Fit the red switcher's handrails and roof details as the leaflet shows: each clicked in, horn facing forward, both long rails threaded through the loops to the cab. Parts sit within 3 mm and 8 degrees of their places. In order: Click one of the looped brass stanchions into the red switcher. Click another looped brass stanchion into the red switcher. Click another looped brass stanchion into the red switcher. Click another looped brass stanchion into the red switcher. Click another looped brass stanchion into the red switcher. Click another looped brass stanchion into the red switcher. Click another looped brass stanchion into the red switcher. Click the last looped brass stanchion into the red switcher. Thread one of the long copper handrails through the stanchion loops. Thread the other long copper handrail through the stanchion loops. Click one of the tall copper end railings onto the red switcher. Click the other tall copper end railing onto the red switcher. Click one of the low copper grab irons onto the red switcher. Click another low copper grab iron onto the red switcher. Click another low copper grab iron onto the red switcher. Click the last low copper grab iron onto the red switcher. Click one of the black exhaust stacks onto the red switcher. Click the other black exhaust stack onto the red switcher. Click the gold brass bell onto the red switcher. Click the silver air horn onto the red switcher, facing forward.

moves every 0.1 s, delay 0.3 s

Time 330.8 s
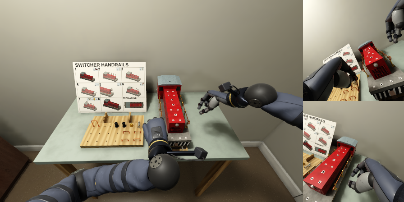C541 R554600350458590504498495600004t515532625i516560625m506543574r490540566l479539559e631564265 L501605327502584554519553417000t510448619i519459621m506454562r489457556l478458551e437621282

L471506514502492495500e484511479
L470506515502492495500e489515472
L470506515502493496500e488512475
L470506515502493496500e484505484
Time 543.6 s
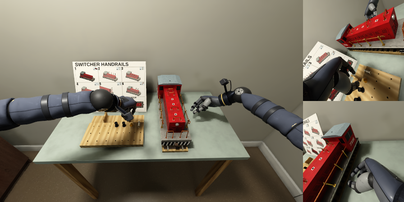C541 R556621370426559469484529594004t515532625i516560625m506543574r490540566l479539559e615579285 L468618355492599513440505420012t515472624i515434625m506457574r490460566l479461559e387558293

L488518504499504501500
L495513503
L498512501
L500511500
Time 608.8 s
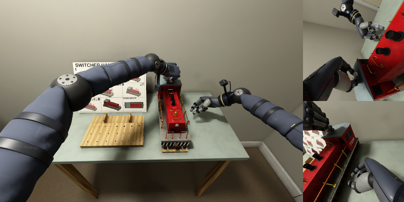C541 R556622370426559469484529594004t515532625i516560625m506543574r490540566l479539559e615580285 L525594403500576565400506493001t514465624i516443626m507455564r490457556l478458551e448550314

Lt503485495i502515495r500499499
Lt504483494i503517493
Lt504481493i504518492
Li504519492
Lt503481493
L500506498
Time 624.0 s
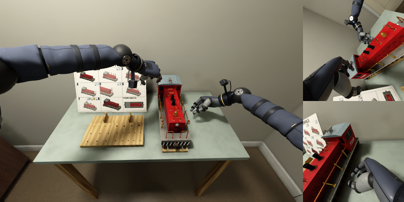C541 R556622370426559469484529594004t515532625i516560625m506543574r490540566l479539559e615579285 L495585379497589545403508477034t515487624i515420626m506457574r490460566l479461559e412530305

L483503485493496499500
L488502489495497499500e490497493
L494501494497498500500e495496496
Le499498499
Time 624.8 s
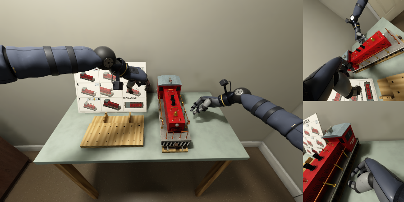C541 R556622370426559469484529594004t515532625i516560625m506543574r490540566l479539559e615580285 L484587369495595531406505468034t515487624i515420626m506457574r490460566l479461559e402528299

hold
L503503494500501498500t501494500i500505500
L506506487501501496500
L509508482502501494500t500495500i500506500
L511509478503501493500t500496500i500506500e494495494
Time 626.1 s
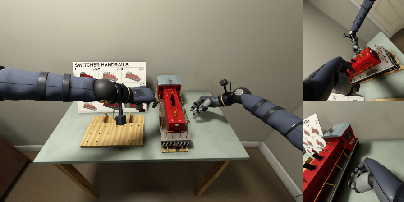C541 R556622370426559469484529594004t515532625i516560625m506543574r490540566l479539559e615579285 L499598344521590538409532473017t515476624i515432625m506457574r490460565l479461559e394537297

L514517493t500501500m500500501l500500501
L511515497500501499500
L507511499
L504508500500500500500i500499500
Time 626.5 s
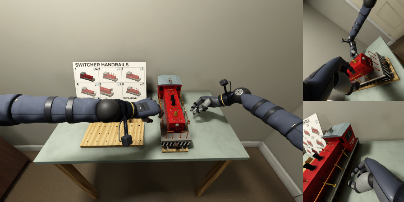C541 R556622370426559469484529594004t515532625i516560625m506543574r490540566l479539559e615579285 L504604339525588540411537474016t515475625i515432625m506457574r490460566l479461560e394554299

L502506500
L501504500
L501502500
hold
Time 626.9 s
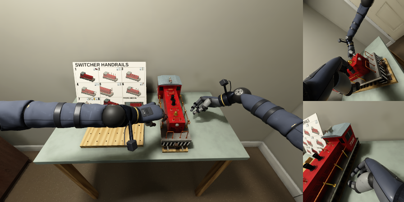C541 R556622370426559469484529594004t515532625i516560625m506543574r490540566l479539559e615579285 L507608339526588539411537474017t515476624i515430625m506456574r490460566l479461560e395558300

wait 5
L500501499
L500503498
L500503499
L499502500
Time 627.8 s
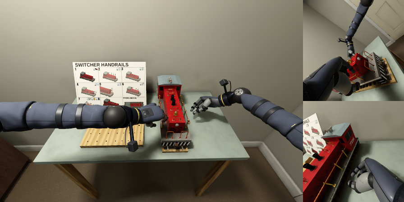C541 R556622370426559469484529594004t515532625i516560625m506543574r490540566l479539559e615579285 L507609339526588539411537474018t515476624i515430625m506456574r490460566l479461560e395559300

L498502500
L497501499
L496500499
L495500500
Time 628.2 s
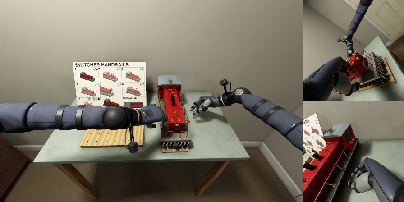C541 R556622370426559469484529594004t515532625i516560625m506543574r490540566l479539559e615579285 L507610339526588540411537474018t515476624i515430625m506456574r490460566l479461560e395560300

L496501500
L497501499
L497501499
L497501500
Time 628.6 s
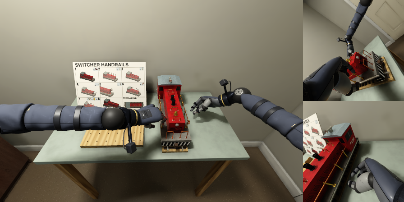C541 R556622370426559469484529594004t515532625i516560625m506543574r490540566l479539559e615579285 L505610338526588540411537474018t515476624i515430625m506456574r490460566l479461560e394560299

hold
hold
hold
hold
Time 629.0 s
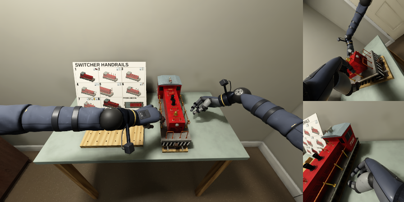C541 R556622370426559469484529594004t515532625i516560625m506543574r490540566l479539559e615579285 L504611338526588539411537474018t515476624i515430625m506456574r490460566l479461560e393560298

hold
hold
hold
hold
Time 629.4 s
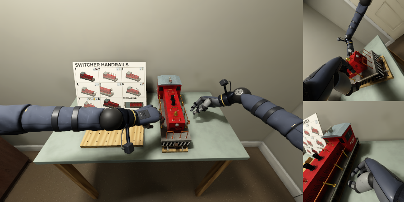C541 R556622370426559469484529594004t515532625i516560625m506543574r490540566l479539559e615579285 L504611338526588539411537474018t515476624i515430625m506456574r490460566l479461560e393560298

hold
hold
L499499500
L499498500
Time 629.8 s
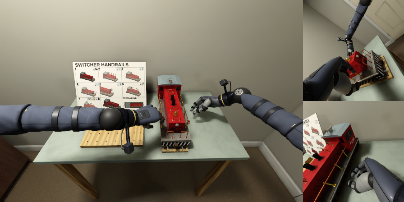C541 R556622370426559469484529594004t515532625i516560625m506543574r490540566l479539559e615579285 L504611338526588539411537474018t515476624i515430625m506456574r490460566l479461560e393560298

L500497499
L501495499
L501493500
L502493500
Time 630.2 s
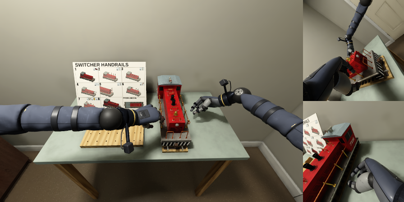C541 R556622370426559469484529594004t515532625i516560625m506543574r490540566l479539559e615579285 L504610338526588539411537474018t515476624i515430625m506456574r490460566l479461560e393559298

L502493500
L501495500
hold
L500499500
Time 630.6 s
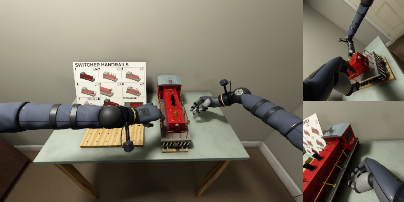C541 R556622370426559469484529594004t515532625i516560625m506543574r490540566l479539559e615579285 L504607338526588539411537474018t515476624i515430625m506456574r490460566l479461560e393557298

hold
L500500500
hold
hold
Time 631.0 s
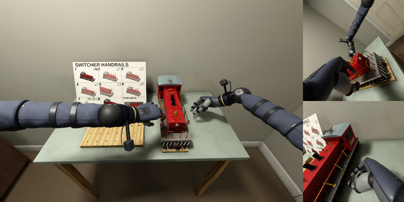C541 R556622370426559469484529594004t515532625i516560625m506543574r490540566l479539559e615579285 L505606338526588539411537474018t515476624i515430625m506456574r490460566l479461560e393557299

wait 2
L500494499500500501500
L499488498499499503500e504480502
L499482498499499506500
L501479498499499507500
L509480498498499508500
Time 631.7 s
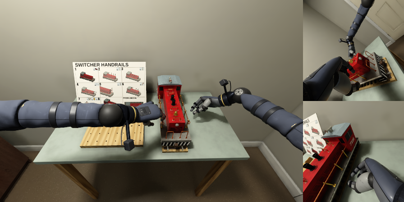C541 R556622370426559469484529594004t515532625i516560625m506543574r490540566l479539559e615580285 L504605338525589539411536474018t515476624i515430625m506456574r490460566l479461560e394553299

L517482498497499509500
L525484498498499511500
L530485498498498512500
L532487499497498512500e549468511
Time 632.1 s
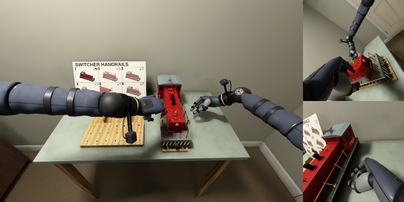C541 R556621370426559469484529594004t515532625i516560625m506543574r490540566l479539559e615579285 L507595337512592537407524471018t515476624i515430625m506456574r490460566l479461560e402538302

L533491500497498512500e552472508
L533496501498498512500
L534499501498499512500
L534499502497499512500
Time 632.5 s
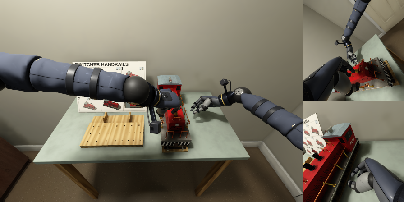C541 R556622370426559469484529594004t515532625i516560625m506543574r490540566l479539559e615580285 L518591337497594534405508469018t515476624i515430625m506456574r490460566l479461560e422525306

L534502502497498512500
L531508505498498510500e546513503
L527514508499499508500e537528507
L523518510499500506500e530536508
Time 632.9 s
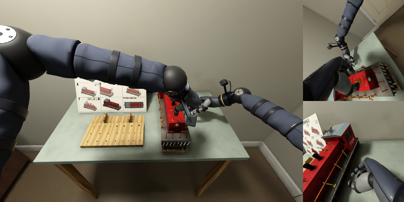C541 R556622370426559469484529594004t515532625i516560625m506543574r490540566l479539559e615579285 L532591337478593529406489467018t515476624i515430625m506456574r490460566l479461560e445523308

L520519510500500505500e527536505
L514519508500499504500e520532503
L508517505e512527503
L502515503500500501500e503520502
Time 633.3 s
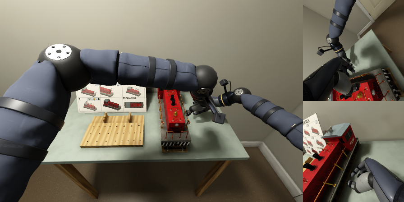C541 R556622370426559469484529594004t515532625i516560625m506543574r490540566l479539559e615580285 L543597340467591527409477466018t515476624i515430625m506456574r490460566l479461560e460537310

L498514502e499516502
L497511502e496513502
L497509501e496512502
L498506499e497511502
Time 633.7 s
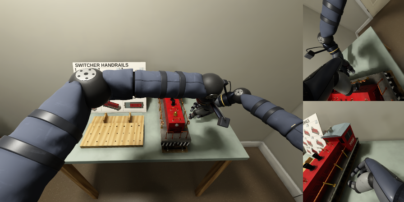C541 R556622370426559469484529594004t515532625i516560625m506543574r490540566l479539559e615579285 L546604343464590526410474465018t515476624i515430625m506456574r490460566l479461560e463546311

L498504499e497508501
Le498505501
hold
hold
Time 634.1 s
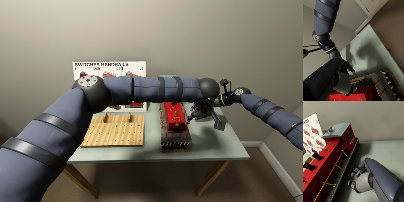C541 R556623370426559469484529594004t515532625i516560625m506543574r490540566l479539559e615580285 L545608343464590526410474465018t515476624i515430625m506456574r490460566l479461560e462551312

hold
hold
hold
hold
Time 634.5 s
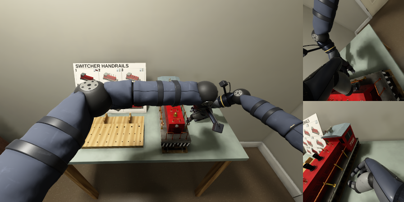C541 R556624370426559469484529594004t515532625i516560625m506543574r490540566l479539559e615580285 L545610343464590526410474465018t515476624i515430625m506456574r490460566l479461560e461553312

L500501500
L499503500e499508501
L499504499e498512501
L499503500e498510500
L501501500
L502500501
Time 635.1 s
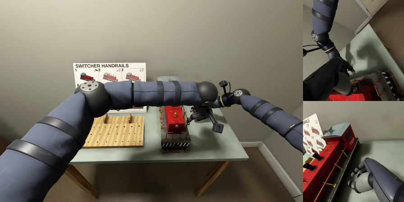C541 R556624370426559469484529594004t515532625i516560625m506543574r490540566l479539559e615580285 L545611343464590526410474465018t515476624i515430625m506456574r490460566l479461560e461555312

L503500500
L503500499
L503500500
L503500500
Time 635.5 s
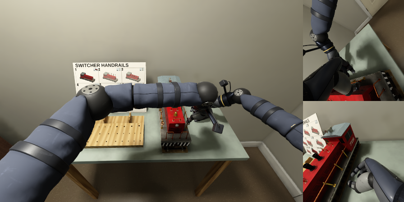C541 R556623370426559469484529594004t515532625i516560625m506543574r490540566l479539559e615580285 L545610343464590526410474465018t515476624i515430625m506456574r490460566l479461560e462556312

L504500500
L504500500
L503500500
L502501500
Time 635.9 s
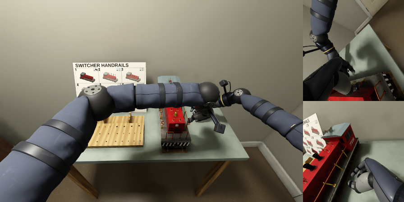C541 R556623370426559469484529594004t515532625i516560625m506543574r490540566l479539559e615580285 L547610343464590526410474465018t515476624i515430625m506456574r490460566l479461560e464556312

hold
L500500500
hold
hold
